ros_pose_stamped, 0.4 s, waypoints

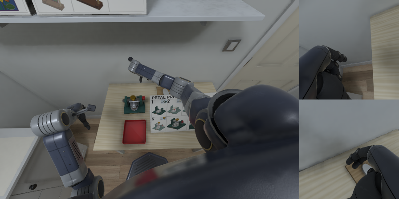R 652 -279 163, 17 8 -98, 14 -99 -5, 72, tips 15 4 124, 24 91 125, 6 91 125, -10 41 66, -21 39 60. L 442 156 281, 0 0 -100, -100 0 0, 72, tips 15 12 123, 16 -106 124, 6 -43 74, -10 -40 66, -21 -39 60. Base. Head -27 57. Camera 97 -33 788, 49 -25 -84, -46 -89 0
right_pose: {position: {x: 0.6516, y: -0.2791, z: 0.1629}, orientation: {x: -0.993, y: -0.069, z: -0.089, w: 0.033}}
right_gripper: {position: 0.0719}
right_thumb: {thumb_x: 0.0151, thumb_y: 0.0037, thumb_z: 0.1244}
right_index: {index_x: 0.0238, index_y: 0.0906, index_z: 0.1254}
right_middle: {middle_x: 0.0060, middle_y: 0.0906, middle_z: 0.1253}
right_ring: {ring_x: -0.0100, ring_y: 0.0407, ring_z: 0.0658}
right_little: {little_x: -0.0214, little_y: 0.0388, little_z: 0.0595}
left_pose: {position: {x: 0.4424, y: 0.1557, z: 0.2809}, orientation: {x: 0.707, y: -0.707, z: -0.001, w: 0.001}}
left_gripper: {position: 0.0718}
left_thumb: {thumb_x: 0.0151, thumb_y: 0.0123, thumb_z: 0.1230}
left_index: {index_x: 0.0156, index_y: -0.1055, index_z: 0.1238}
left_middle: {middle_x: 0.0061, middle_y: -0.0435, middle_z: 0.0741}
left_ring: {ring_x: -0.0102, ring_y: -0.0400, ring_z: 0.0664}
left_little: {little_x: -0.0214, little_y: -0.0388, little_z: 0.0596}
base: {forward: 0.0000, left: 0.0000, turn_left: 0.000}
head: {pan: -0.472, tilt: 0.989}

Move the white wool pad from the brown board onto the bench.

right_pose: {position: {x: 0.5610, y: -0.3910, z: 0.0901}, orientation: {x: -0.998, y: 0.057, z: -0.020, w: 0.012}}
right_gripper: {position: 0.0717}
right_thumb: {thumb_x: 0.0152, thumb_y: 0.0034, thumb_z: 0.1244}
right_index: {index_x: 0.0238, index_y: 0.0908, index_z: 0.1254}
right_middle: {middle_x: 0.0059, middle_y: 0.0903, middle_z: 0.1253}
right_ring: {ring_x: -0.0101, ring_y: 0.0409, ring_z: 0.0658}
right_little: {little_x: -0.0212, little_y: 0.0388, little_z: 0.0595}
left_pose: {position: {x: 0.4424, y: 0.1555, z: 0.2809}, orientation: {x: 0.707, y: -0.707, z: -0.001, w: 0.000}}
left_gripper: {position: 0.0709}
left_thumb: {thumb_x: 0.0150, thumb_y: 0.0120, thumb_z: 0.1231}
left_index: {index_x: 0.0157, index_y: -0.1057, index_z: 0.1242}
left_middle: {middle_x: 0.0061, middle_y: -0.0435, middle_z: 0.0740}
left_ring: {ring_x: -0.0102, ring_y: -0.0402, ring_z: 0.0662}
left_little: {little_x: -0.0212, little_y: -0.0388, little_z: 0.0595}
base: {forward: -0.0001, left: 0.0000, turn_left: 0.000}
